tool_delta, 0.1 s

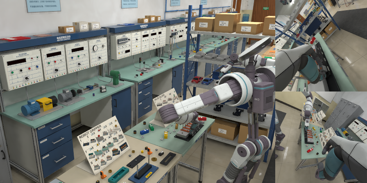R 882 785 2517, 0 100 0, -93 0 -36, 22, tips 24 29 133, 25 88 135, 9 54 92. L 486 1118 2061, -20 97 15, -55 2 -83, 16, tips 22 -32 153, 23 -81 155, 9 -55 81. Base. Camera 1169, 0 34 94, 100 0 0

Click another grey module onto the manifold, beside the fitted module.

R500500500500500500501t500500500i500500500m500499500 L500501496500500500499t500499501i500499501m500500507 B500500500
